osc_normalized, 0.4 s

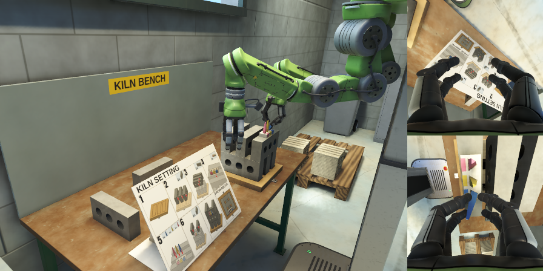R 404 27 285, 9 6 -99, 100 -1 9, 10, tips 18 -13 146, 18 13 146, -18 20 146, -18 -21 147. L 356 501 343, 0 0 -100, -60 80 0, 57, tips 19 36 146, 18 -37 147, -18 -36 147, -18 36 147. Base. Camera -46 1249 681, 53 -77 -35, -82 -58 3

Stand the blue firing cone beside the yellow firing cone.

[-0.008, -0.010, 0.020, 0.115, -0.069, 0.055, 0.84, 0.000, 0.000, 0.000, 0.000, 0.000, 0.000, 0.000, 0.000, 0.000, 0.000, 0.000, 0.000, 0.000, 0.000, 0.000, 0.000, 0.000, 0.000, 0.10, 0.000, 0.000, 0.000, 0.000, 0.000, 0.000, 0.000, 0.000, 0.000, 0.000, 0.000, 0.000, 0.000, 0.000, 0.000]
